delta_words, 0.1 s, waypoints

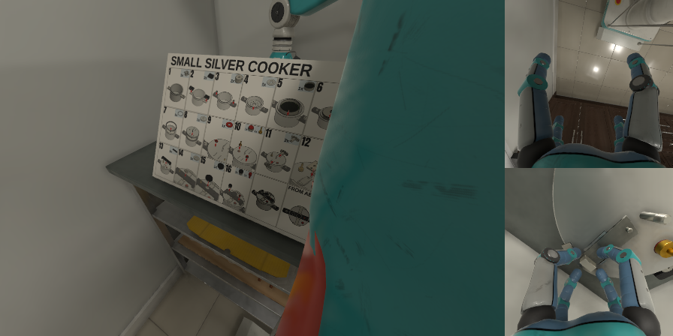R 90 162 637, 0 100 0, -91 0 42, 35, tips 0 -24 123, 24 0 123, 0 24 123, -25 0 123. L -344 141 -231, 0 100 0, 87 0 50, 126, tips 0 73 123, 73 0 123, 0 -73 123, -73 0 123. Base. Head -60 38. Camera 295, 0 62 79, 100 0 0

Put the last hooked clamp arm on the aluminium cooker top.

R up 2 cw 1 open 1t500500499i499500499m500500500r500500500 L left 1 tipaway 0 B500500500 E501500
